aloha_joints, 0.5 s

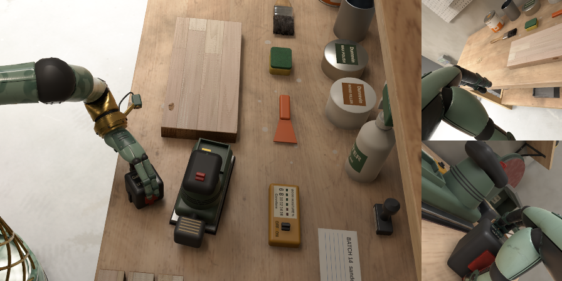R joints 95 34 32 86 -111 -96 159, 365 -406 36, -9 -49 -87, -14 -86 50, 68, tips 13 2 104, 18 84 105, 4 81 105. L joints 144 -2 73 88 108 74 -95, 377 -61 299, 0 0 -100, -100 0 0, 81, tips 13 10 103, 18 -89 104, 3 -89 105. Torso joints 755. Camera 37 -889 991, 42 41 -81, 75 -66 6
[2.506, -0.028, 1.280, 1.535, 1.879, 1.294, -1.663, 1.00, 0.013, 0.010, 0.103, 0.018, -0.089, 0.104, 0.003, -0.089, 0.105, 1.664, 0.587, 0.551, 1.501, -1.937, -1.678, 2.776, 0.84, 0.013, 0.002, 0.104, 0.018, 0.084, 0.105, 0.004, 0.081, 0.105, 0.755]

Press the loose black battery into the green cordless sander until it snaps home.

[2.504, -0.032, 1.279, 1.529, 1.879, 1.295, -1.665, 1.00, 0.013, 0.010, 0.103, 0.018, -0.089, 0.104, 0.003, -0.089, 0.105, 1.663, 0.588, 0.551, 1.498, -1.938, -1.675, 2.774, 0.57, 0.015, 0.038, 0.099, 0.017, 0.058, 0.105, 0.003, 0.066, 0.104, 0.755]
